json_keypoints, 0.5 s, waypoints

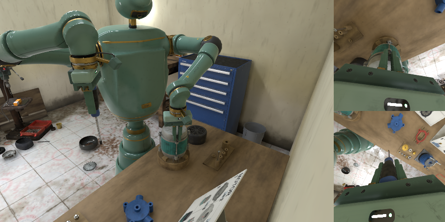R 425 -332 413, 0 0 -100, 87 -49 0, 29. L 442 -21 186, 1 1 -100, -48 -88 -2, 10. Base. Camera 971 -456 676, -72 52 -47, 58 82 1
{"right": {"points": [424.4, -332.9, 533.0, 403.4, -320.2, 413.0, 446.0, -344.4, 413.0]}, "left": {"points": [440.6, -23.0, 305.8, 434.8, -34.6, 185.6, 448.9, -8.4, 186.1]}, "base": [0.0, 0.0, 0.000]}

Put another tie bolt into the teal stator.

{"right": {"points": [424.1, -332.9, 533.4, 407.6, -322.7, 413.4, 441.4, -341.9, 413.4]}, "left": {"points": [440.2, -22.6, 297.6, 436.8, -29.9, 177.5, 446.3, -12.4, 177.8]}}
